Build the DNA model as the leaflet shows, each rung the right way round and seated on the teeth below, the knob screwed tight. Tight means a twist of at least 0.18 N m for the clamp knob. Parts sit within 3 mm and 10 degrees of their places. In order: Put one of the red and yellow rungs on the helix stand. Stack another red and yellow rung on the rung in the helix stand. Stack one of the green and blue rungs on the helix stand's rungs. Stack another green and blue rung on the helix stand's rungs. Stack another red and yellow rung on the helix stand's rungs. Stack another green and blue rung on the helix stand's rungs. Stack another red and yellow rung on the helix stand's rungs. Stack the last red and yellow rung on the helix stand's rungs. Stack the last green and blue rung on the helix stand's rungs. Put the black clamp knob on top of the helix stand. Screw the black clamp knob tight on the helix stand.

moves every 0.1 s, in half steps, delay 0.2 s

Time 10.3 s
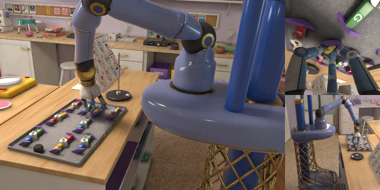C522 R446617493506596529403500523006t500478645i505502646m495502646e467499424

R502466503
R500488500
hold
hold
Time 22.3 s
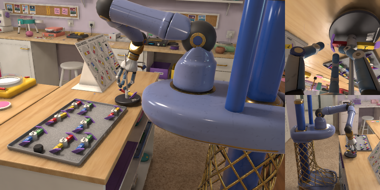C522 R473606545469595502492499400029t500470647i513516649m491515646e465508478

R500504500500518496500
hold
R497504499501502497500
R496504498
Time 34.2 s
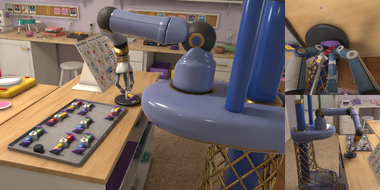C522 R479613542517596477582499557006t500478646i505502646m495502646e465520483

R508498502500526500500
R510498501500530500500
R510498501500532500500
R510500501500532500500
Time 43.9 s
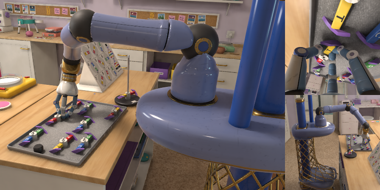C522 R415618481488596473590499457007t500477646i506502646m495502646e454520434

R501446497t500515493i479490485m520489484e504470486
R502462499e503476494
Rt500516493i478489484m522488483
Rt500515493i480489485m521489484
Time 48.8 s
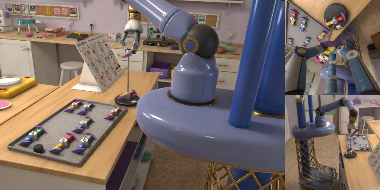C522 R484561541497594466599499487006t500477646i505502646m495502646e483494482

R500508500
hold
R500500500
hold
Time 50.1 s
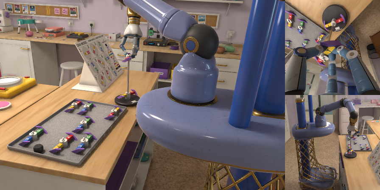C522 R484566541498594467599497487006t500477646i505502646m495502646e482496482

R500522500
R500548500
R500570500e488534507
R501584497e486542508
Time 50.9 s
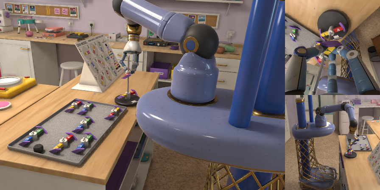C522 R484592541498594466599498487006t500478646i505502646m495502646e479508485

R501566502t500519491i475486480m526486479
R503544501t500521490i473485477m528484476
R501530502
R501518502t500518491i475487480m525486479
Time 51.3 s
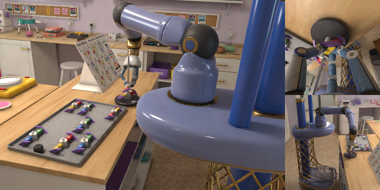C522 R484606541497594467599498486006t500478645i505502646m495502646e479516488

R502508499500506500500t500520490i474486478m527485477
R502504499500510500500t500521490i473485477m528485476
R503502501500508500500
hold
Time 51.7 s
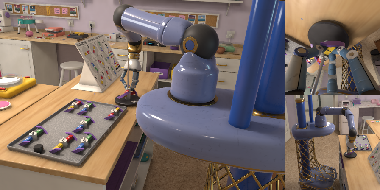C522 R484609541496594467598498482006t500478645i505502646m495502646e480518488

hold
Rt500502498i489494492m512494491
Rt500488500i505504501m495504500
Rt500489499i505504501
Rt500488499
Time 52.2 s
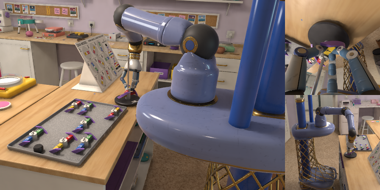C522 R484609541495594467598498481007t500476646i505502646m494502646e480518488

Rt500497501
Rt500503501i502501500
Rt500506501
Rt500505500i501500500
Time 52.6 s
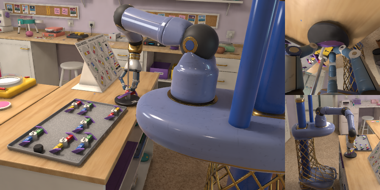C522 R484610541495594467598498481022t500465645i509506647m490506646e480518489

hold
hold
hold
R499476503
R496456509
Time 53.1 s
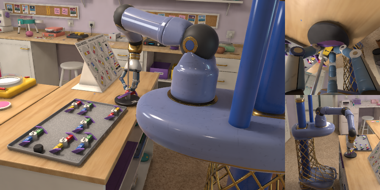C522 R484609541495594467598498481019t500471646i510506646m490506646e480518489

R475456533
R450464550t500499501
R432480518501502502500e499514503
R422496469504504502500
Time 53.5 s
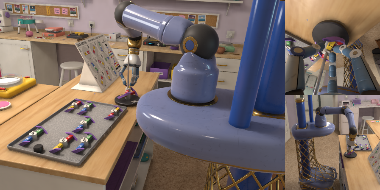C522 R480601546496594467598498481019t500471646i510506647m490506646e483517492

R422504437503504501500
R427508422503504501500
R433510419503504501500
R430510415503504501500e451482422
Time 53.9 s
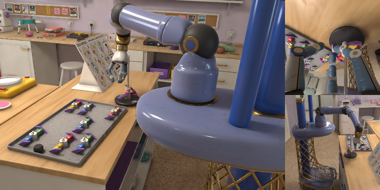C522 R464601539494595469598499479019t500470647i510506647m490506646e473513480

R430510418502504499500e456490424
R432514422502504499500
R437526428
R447538436502502499500
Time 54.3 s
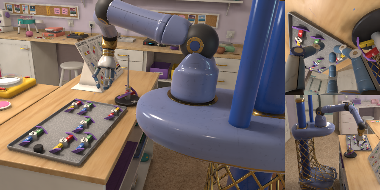C522 R448603520493595471597499475019t500470647i510506647m490506646e463510464

R467544459
R488540484501502502500
R498522497
hold
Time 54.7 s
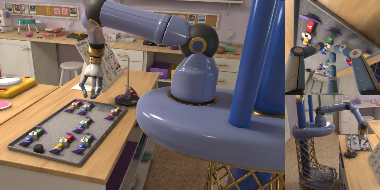C522 R439612509493596472597499474019t500470647i510506647m490506646e460513457

R500500500
hold
R501502502
R501516502499498498500
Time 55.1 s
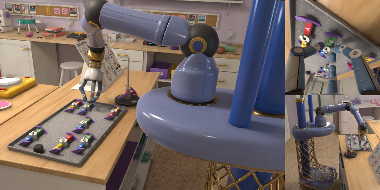C522 R439613509492596472596500473019t500470647i510506647m490506646e460513457

R498530501e497532506
R498532501
R500528500
hold
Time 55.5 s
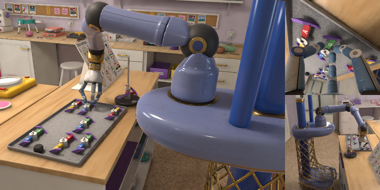C522 R438619509494596472597499474019t500470647i510506647m490506646e460518458

R500504500
hold
hold
Rt500503500i498499500m502499500
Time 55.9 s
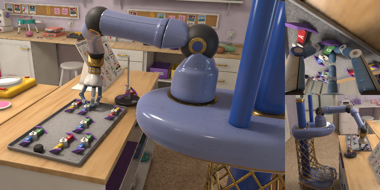C522 R439621509493596472597499474019t500470647i510506646m490506646e460519459

Rt500505500i496498500m504498500
R500500500498500501500t500505500
Rt500505500i496498500m504497500
Rt500505500i496498500m504497500
R500496500t500501500i498499500m502499500
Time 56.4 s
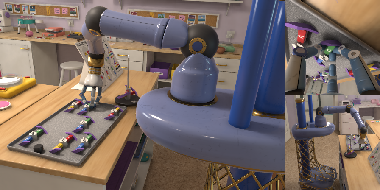C522 R439621509493596471597499474012t500475647i507504647m493504647e460520459

R500482500t500509496i489494492m511494492
R499466498t500517492i479488483m521488483
R499452498t500524487i472484475m528484475
R501446502t500522488i473485477m527485477
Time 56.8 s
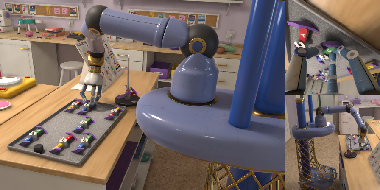C522 R438616509493596471597500474007t500478646i505503646m495502646e460517458

R499464503t500522489
hold
hold
hold
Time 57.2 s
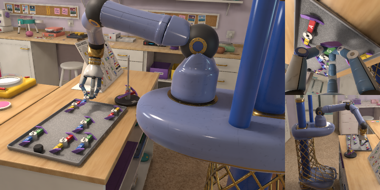C522 R438609509493596471597500474006t500479645i505503645m495503646e461512457

R509476508500498500500
R519450517500494500500e506476503
R530426524498484501500e512468509
R535410528497472499500
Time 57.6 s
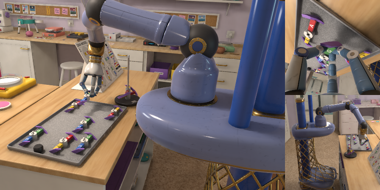C522 R441602511494596471598500478006t500479645i505503645m495503646e461509458

R539404531497468499500
R540406530496466500500
R540404530495464499500
R539402531495464499500e526470524
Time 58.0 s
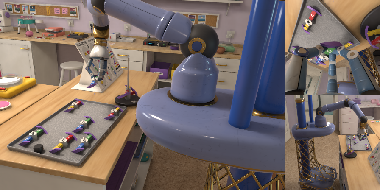C522 R449584517500595469600500499006t500479645i505503645m495503646e466499462

R541404534495464499500e527476526
R544410537495464499500e531478533
R556424546495464499500e533486541
R567442556496466498500
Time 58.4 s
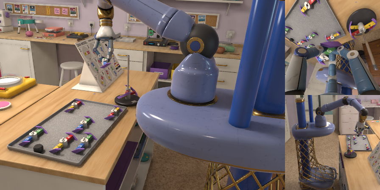C522 R459563525509594467597500526006t500479645i505503645m495503646e472493468

R570464561496470498500
R569482560497476499500
R554500545497486499500
R537512532499494498500
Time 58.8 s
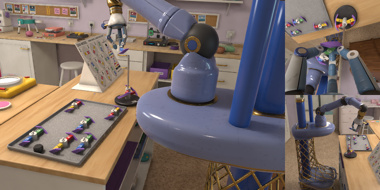C522 R474554538517593468588500547006t500479645i505503645m495503646e480493479

R519524517
R507530505
R502520499
R500506500
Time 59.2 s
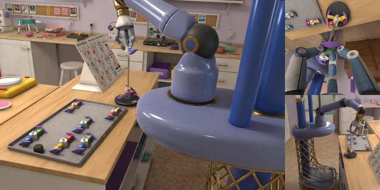C522 R479558542519593468587500549006t500479645i505503645m495503646e482496483

hold
hold
R500506500
R500514500497498499500
R500510500
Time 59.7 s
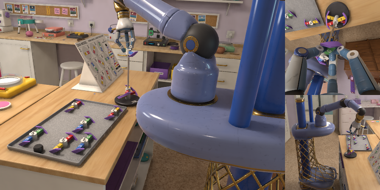C522 R479559542519593468587500549006t500479645i505503645m495503646e482497483

R500502500500500500500
R500500500
hold
hold
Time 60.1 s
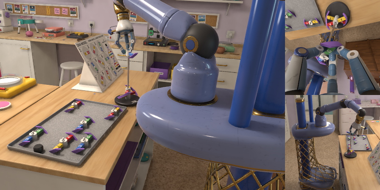C522 R479561542519593467587500550006t500479645i505503645m495503646e482498483

R502506499
R501512497
R499510498
hold
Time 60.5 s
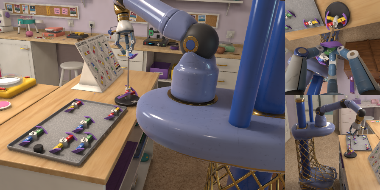C522 R479563542519593467587500550006t500479645i505503645m495503646e482498483

hold
hold
R501500502
R499502503502500499500
R499512503
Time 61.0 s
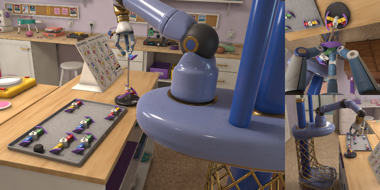C522 R479563542519593467587500550006t500479645i505503645m495503646e481498483

R500522500
R500516500
hold
R499500503501500502500
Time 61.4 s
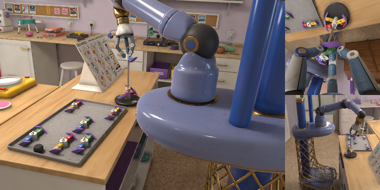C522 R479567542519593468587499550006t500479645i505503645m495503646e481499483

R499500503
R500504500
R500526500
R500552500e488528500
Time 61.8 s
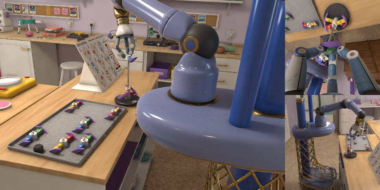C522 R479568542519593468587500550006t500479645i505503645m495503646e481499483

R500576500
R501592497
R502598499
R500596500
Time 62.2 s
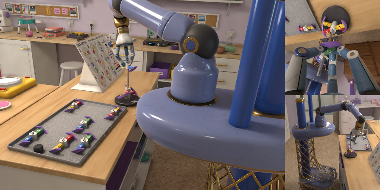C522 R479583542519593468587500550006t500479645i505503645m495503646e478507484

R500578500
R500558500501500502500
R500538500
R503522501
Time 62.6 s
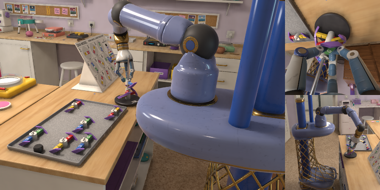C522 R479601542519593468587500550006t500479645i505503645m495503646e478516487

R504512500500508500500
R504506500500514500500
R503502501501510502500
hold
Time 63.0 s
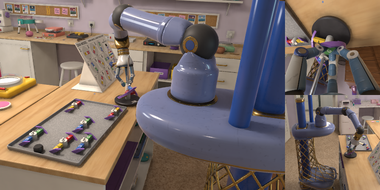C522 R480604542516593467590500544006t500479645i505503645m495502646e479518488

hold
Rt500488500i505503501m495503501
Rt500489499
Rt500491498
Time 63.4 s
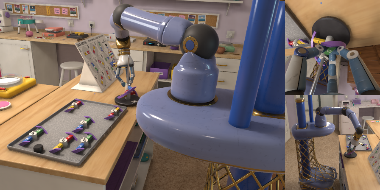C522 R480604542516593467590501544007t500477646i505503645m495502646e479517488

Rt500493499
Rt500500501
Rt500502502
hold
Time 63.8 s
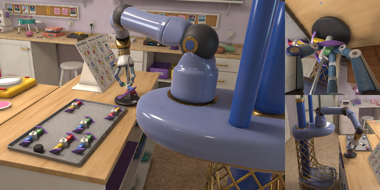C522 R480604542516593467590500544021t500467644i509505646m490505647e479517488

hold
Rt500501500
Rt500501500
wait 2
R500476500e495494496
R492452502
